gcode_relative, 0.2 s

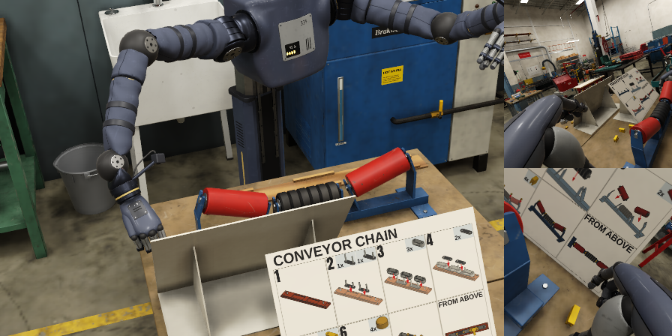R 448 -684 72, 2 18 -98, 99 -14 0, 48, tips 15 4 125, 15 90 126, 6 43 75, -10 40 66, -22 39 60. L 655 161 336, -9 -62 -78, -50 71 -50, 96, tips 15 12 123, 21 -106 124, 4 -106 125, -13 -107 122, -28 -104 102. Camera 1650 -1204 1079, -71 47 -53, 58 81 -7

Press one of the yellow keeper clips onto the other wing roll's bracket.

T1 G91 G1 X0.7 Y0.8 Z-21.0 A-0.3 B0.0 C0.3 S36.5
T1 M100 (thumb) 0.1 7.5 -0.3
T1 M100 (index) 0.0 -9.3 0.0
